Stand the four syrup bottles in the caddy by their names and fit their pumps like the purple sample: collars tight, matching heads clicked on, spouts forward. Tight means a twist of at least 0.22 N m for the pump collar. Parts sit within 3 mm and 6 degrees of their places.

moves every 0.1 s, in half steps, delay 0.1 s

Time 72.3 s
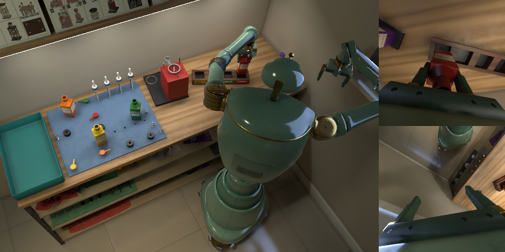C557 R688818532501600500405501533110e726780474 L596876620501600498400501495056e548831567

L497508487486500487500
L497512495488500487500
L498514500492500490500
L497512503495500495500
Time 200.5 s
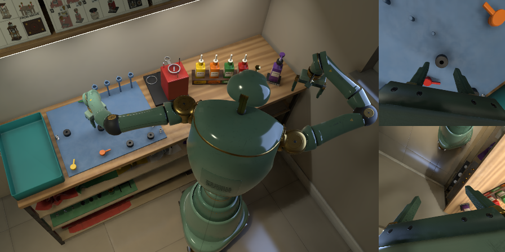C557 R652818514501600500406501533110e691780456 L390895516499600500432499427060e429814461

hold
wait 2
L500510500
Re500498500 L500524500e501518506
L500540500e502526511
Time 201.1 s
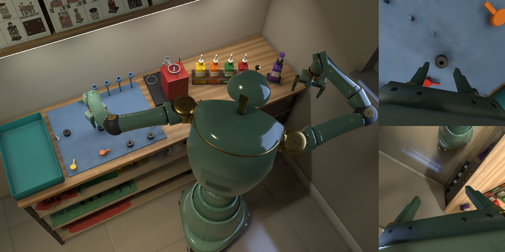C557 R652818514501600500406501533110e691780456 L390899516499600500432499427060e429816462

L500550500500500500494e503528513
L500546500
L500534500
L500518500
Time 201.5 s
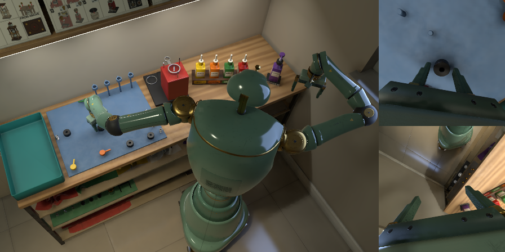C557 R652818514501600500406501533110e691780456 L390908517500600499432499427054e429821465

hold
hold
L500500498500500500490
hold
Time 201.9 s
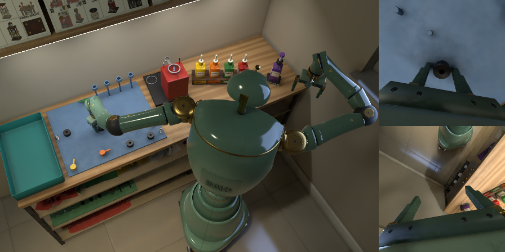C557 R652818514501600500406501533110e691780456 L390908516499600499432499427044e429822465

hold
L500500500500500500460
L500500500500500500460
L500500500500500500490
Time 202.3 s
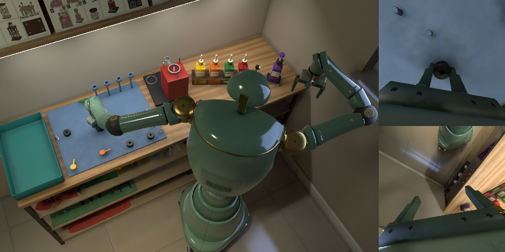C557 R652818514501600500406501533110e691780456 L390909516500600499432499427037e429822465

L500500500500500500490
L500498500500500500490
hold
L500500500
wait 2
L500476500
L500450500
L507426504500502498500
L516412510500504498500e497460477
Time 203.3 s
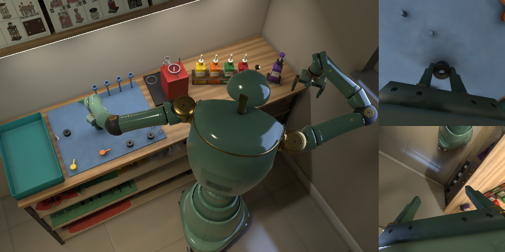C557 R652818514501600500406501533110e691780456 L390901517499600500432499427037e429816462

Re500500500 L529408519498506500500e498460481
L541412529498506500500e497460493
L557422541500506500500
L567432549500508498500
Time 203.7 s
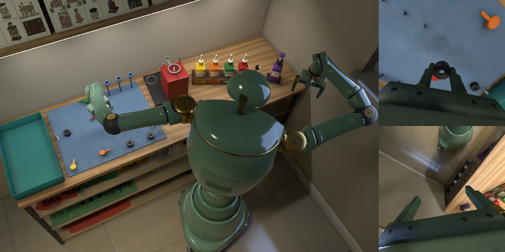C557 R652818514501600500406501533110e691780456 L397881522499600500429499430037e428807459

L574446553498508498500
L578456556498508498500e494480529
L580458556500508498500e494486536
L579458558500508500500e495484540
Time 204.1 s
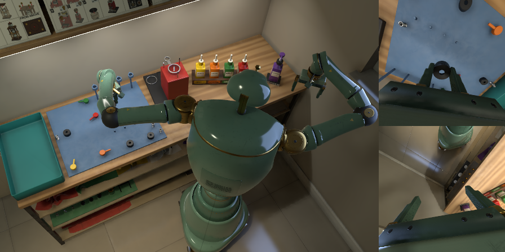C557 R652818514501600500406501533110e691780456 L415868536499600500424499435037e427802466

L581458559500508500500e496488546
L579458558500508498500e498488557
L578460556498510498500e499492559
L578458556500510500500e502500566
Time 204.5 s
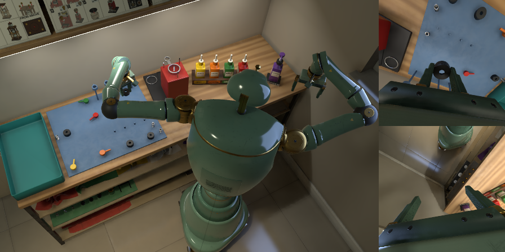C557 R652818514501600500406501533110e691780456 L433859549499600499420499440037e426799478

L579458558500508500500
L580458556500508498500
L578458556500510500500
L577458558500510500500
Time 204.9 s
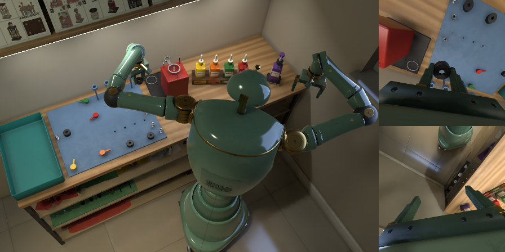C557 R652818514501600500406501533110e691780456 L451850562499600500416499445037e428799494

L577460558500508500500
L580460556500508500500
L580458556500510500500
L578458556502510498500
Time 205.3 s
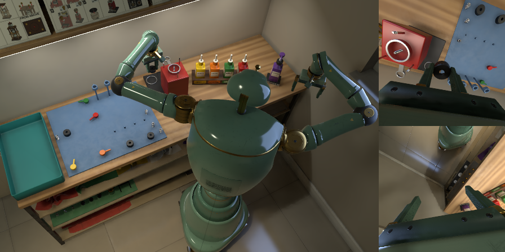C557 R652818514501600500406501533110e691780456 L466842573499600499413499451037e436803514

L578460556502508500500
L579462558500508500500
L583472561500510500500
L583482559502508500500
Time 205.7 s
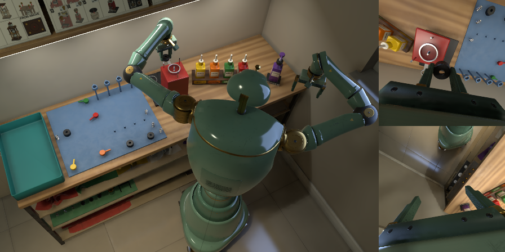C557 R652818514501600500406501533110e691780456 L486833588499600499409499458037e450802532

L583494559502508500500
L583506561502508500500
L583518561502508498500
L581528559502508498500
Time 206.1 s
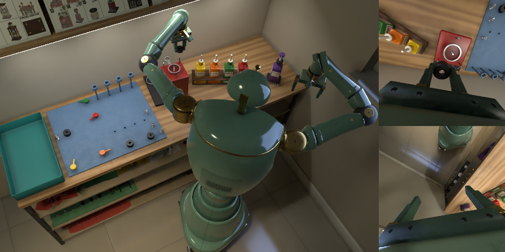C557 R652818514501600500406501533110e691780456 L503833600499600499407499462037e468802546

L579536558502506500500
L577540558502506500500
L574546555504506499500
L567550549504506499500
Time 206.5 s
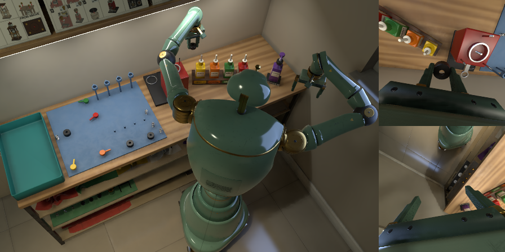C557 R652818514501600500406501533110e691780456 L521841613500600498406499467037e491806553

L542550534
L519548516504502501500
L503530507
hold
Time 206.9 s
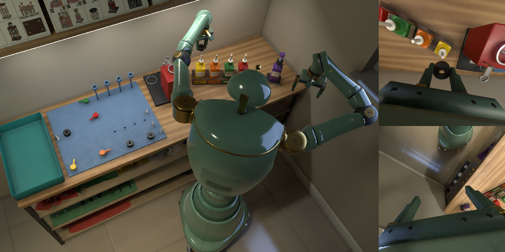C557 R652818514501600500406501533110e691780456 L529852619499600500405499470037e501808554

hold
hold
hold
hold
L503506486
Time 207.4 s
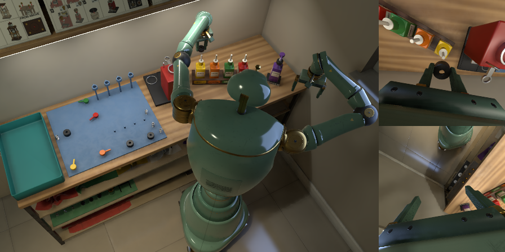C557 R652818514501600500406501533110e691780456 L529852620499600500405499470037e501809554

L507514475
L507522477
L505526485
L502528492
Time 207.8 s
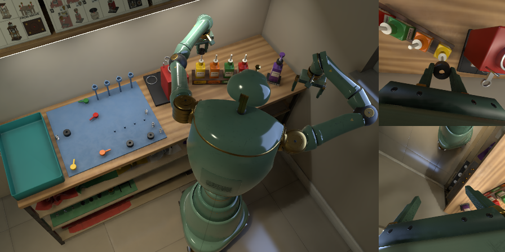C557 R652818514501600500406501533110e691780456 L530856615499600500405499470037e496813553

L501526496
L500524498
L500520500
L500512500
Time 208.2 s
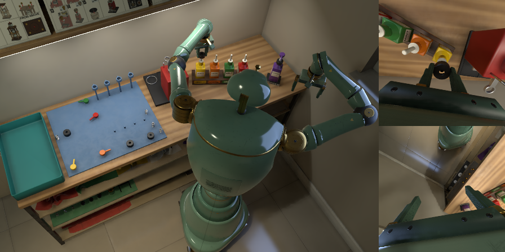C557 R652818514501600500406501533110e691780456 L531862615499600500405499470037e495816553

hold
hold
L498498498
hold
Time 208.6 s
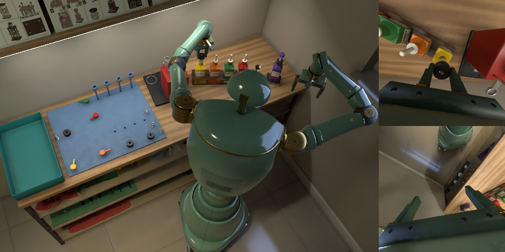C557 R652818514501600500406501533110e691780456 L531862615499600500405499470037e495817553

hold
L500518500
L500536500
L500538498
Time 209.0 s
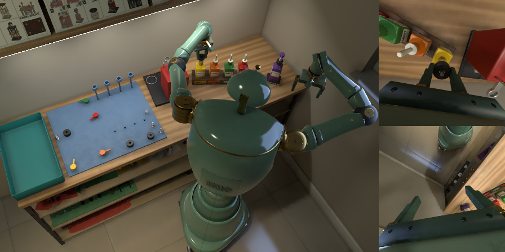C557 R652818514501600500406501533110e691780456 L531868615499600500405499470037e496818552

L500532498
L500518500
hold
hold
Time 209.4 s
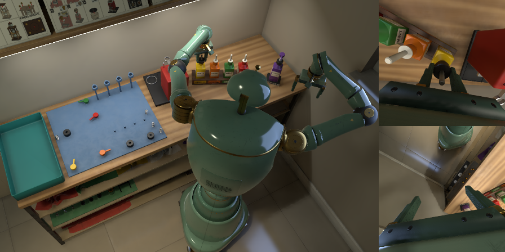C557 R652818514501600500406501533110e691780456 L531871615499600500405499470037e496820552

hold
L500500500
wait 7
L500500500500506500504
L500500500500532500500
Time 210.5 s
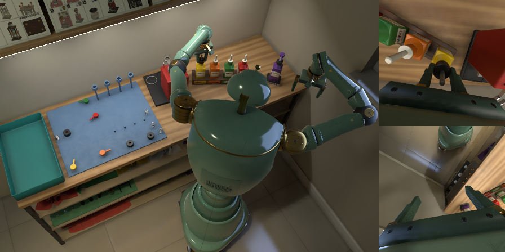C557 R652818514501600500406501533110e691780456 L531871615499600500403499475037e496820552

L500500498500560500500
L498500498500586498500
L498500500498602500500
L500500500500606500500
